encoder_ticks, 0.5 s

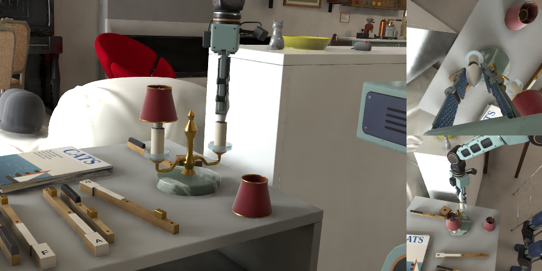R joints -29 52 -28 82 28 54 115, 599 108 187, -1 0 -100, -85 53 1, 33. Torso joints 430. Camera -404 650 384, 87 -43 -23, -43 -90 5
1723,2639,1725,2981,2366,2658,3351,33,430

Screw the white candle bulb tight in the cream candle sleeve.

1741,2633,1755,2981,2337,2650,3238,43,430
